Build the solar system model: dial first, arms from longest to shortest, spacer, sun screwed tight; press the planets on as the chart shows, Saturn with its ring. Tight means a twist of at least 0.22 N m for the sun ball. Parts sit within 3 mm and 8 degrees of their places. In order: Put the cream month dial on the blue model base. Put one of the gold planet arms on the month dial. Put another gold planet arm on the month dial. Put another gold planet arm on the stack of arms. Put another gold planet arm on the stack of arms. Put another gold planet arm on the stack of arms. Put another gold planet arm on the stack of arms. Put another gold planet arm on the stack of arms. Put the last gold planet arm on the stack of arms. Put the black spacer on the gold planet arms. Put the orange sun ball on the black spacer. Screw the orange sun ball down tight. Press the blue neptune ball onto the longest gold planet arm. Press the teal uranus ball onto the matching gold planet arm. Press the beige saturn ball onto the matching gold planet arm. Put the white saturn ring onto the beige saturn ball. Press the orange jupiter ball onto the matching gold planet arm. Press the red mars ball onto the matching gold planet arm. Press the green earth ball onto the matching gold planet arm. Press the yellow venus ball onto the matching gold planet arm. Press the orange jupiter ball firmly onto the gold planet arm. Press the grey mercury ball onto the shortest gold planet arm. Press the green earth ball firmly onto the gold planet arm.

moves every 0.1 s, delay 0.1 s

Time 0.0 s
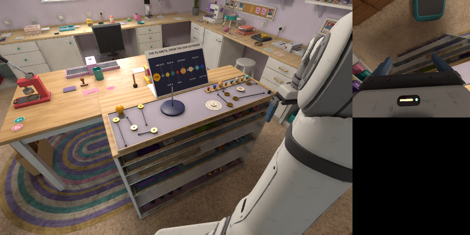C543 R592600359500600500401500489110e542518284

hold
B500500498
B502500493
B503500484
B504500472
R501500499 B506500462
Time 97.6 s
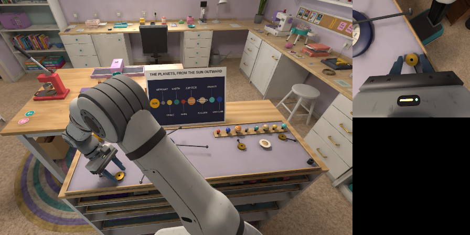C543 R440659337547586483465500406046e471546308

hold
hold
R500499499500500500460
R500500500500500500460
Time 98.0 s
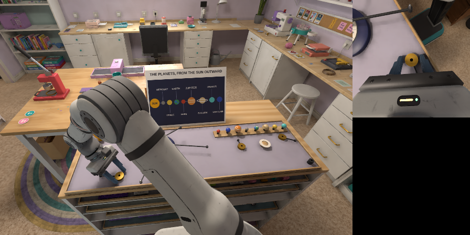C543 R440660337547587483465500406046e470547308

R500500500500500500460
R500500500500500500460
hold
hold
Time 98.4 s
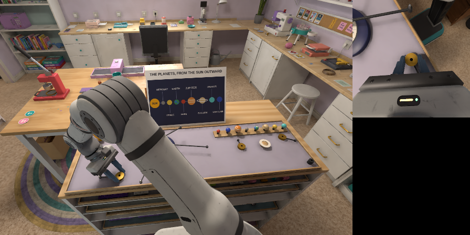C543 R440660337547586483465500406033e470547308

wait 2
R500494500
R500488499
R500482499
R500478499
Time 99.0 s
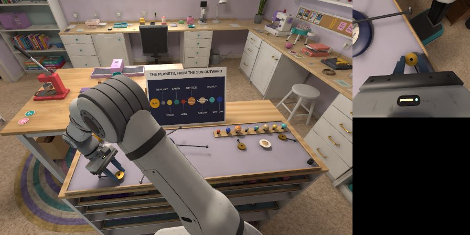C543 R440658336547587483465500406033e471546307

R501474500
R502471501
R505469504500499500500
R509468508499497500500
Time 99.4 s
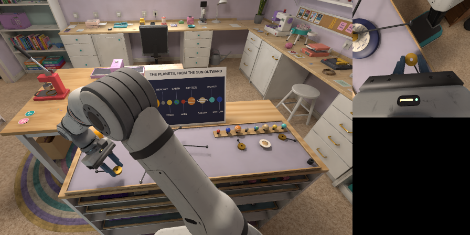C543 R440647337547587483465501406033e475541305

R518469515499494500500
R526471522500492500500
R530472525500491499500
R530471526501491499500
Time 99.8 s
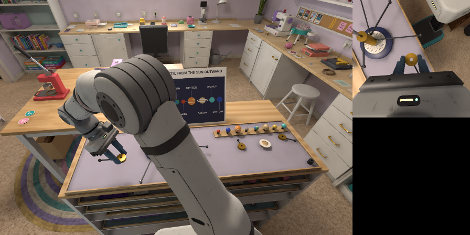C543 R448634343548587486473500404033e484535303

R528471526501490499500
R528473526500491500500
R527477528500492500500
R527482529500493499500
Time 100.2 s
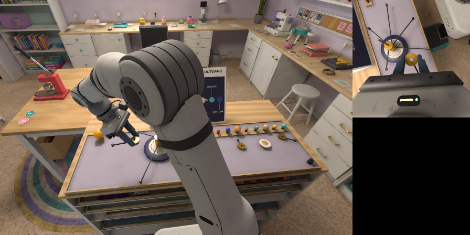C543 R461621354549587493487500401033e493529302

R526487527500495499500
R526492525
R524497523501499500500
R521501521
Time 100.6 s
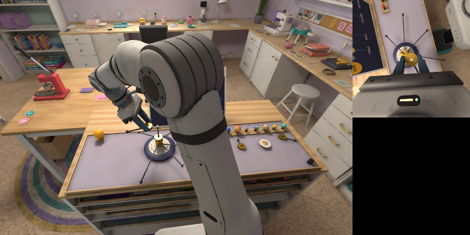C543 R472616366550587496494499400033e499528304

R515506515
R509509509
R503509504
R500508500
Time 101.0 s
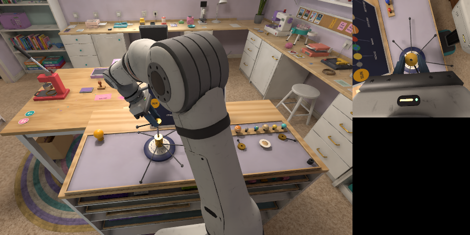C543 R479618373550587497494500400033e501529307

R499505499
R500502500
hold
R500500500
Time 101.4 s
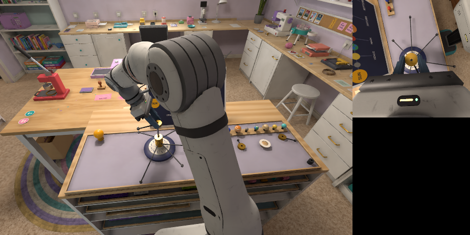C543 R479620373550586497494500400033e500529308

hold
hold
R499500500
R498501499
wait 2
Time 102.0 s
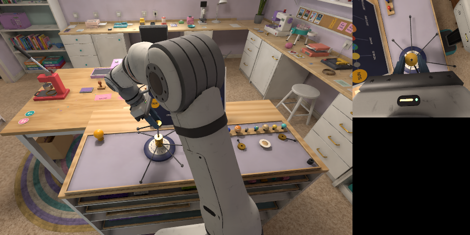C543 R479621373550587497494500400033e500529308

hold
R500500500
R500502501
R500504501
R500506500
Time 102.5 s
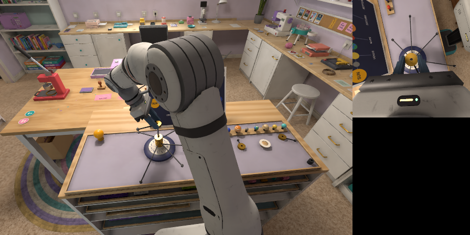C543 R479621373550587497494500400033e500530308

R500507499
R500508499
R500507499
R500506499
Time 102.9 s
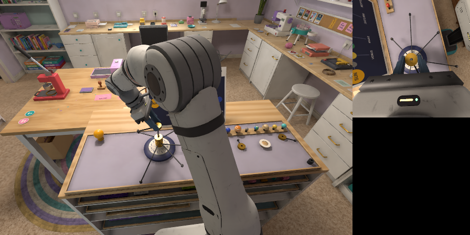C543 R479624373550586497494500400033e499530309

R500504499
R500502500
hold
hold
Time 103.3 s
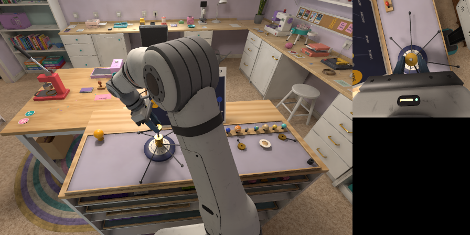C543 R479627373550586498494500400033e499531310

hold
R500503500
R500508500
R499512500
R498515500
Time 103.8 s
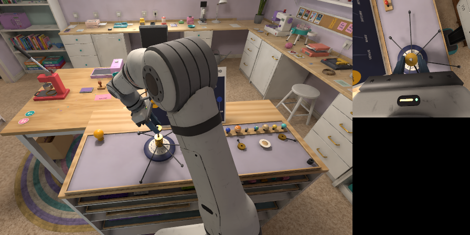C543 R479628373550586497494500400033e498531310

R498517500
R498518499
R499514499
R499510499
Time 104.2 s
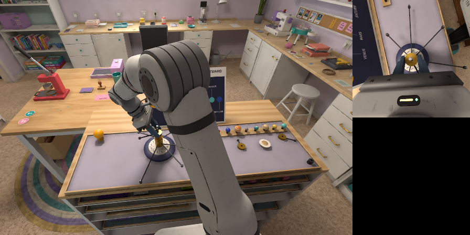C543 R478636373551586497494500400033e496533313

R499506499
R499503500
R499501500
hold
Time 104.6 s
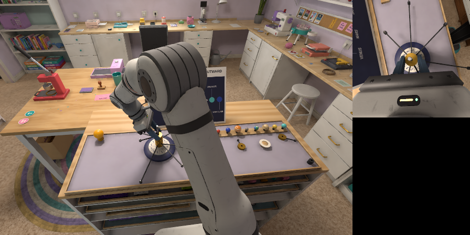C543 R479639373550586497494500400033e495534314

hold
R499500500500500500514
R499500500500500500513
hold
hold
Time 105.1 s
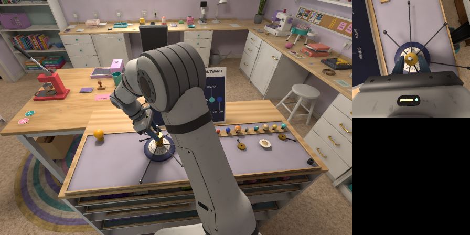C543 R478639373550586497494500400042e495535314

hold
hold
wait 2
R499491500
R498481500
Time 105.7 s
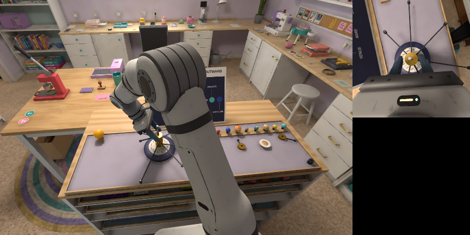C543 R478639373550586497494500400046e495535314

R496471500
R495465500
R497462500500503500500
R503465500500507500500
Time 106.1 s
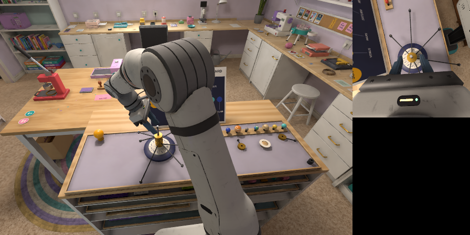C543 R477625373550586497494500400046e497532310

R511477501500512500500
R517490501499515500500
R520498500500517500500
R521500499500518500500
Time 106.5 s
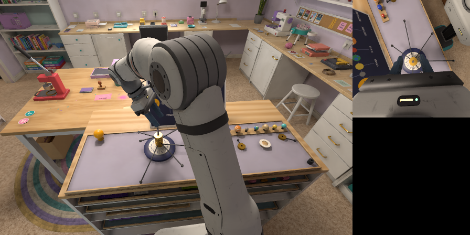C543 R482617374548587487475500403046e501530310

R522500500500518500500
R523501502500517500500
R523501502500517500500
R521501500500517500500
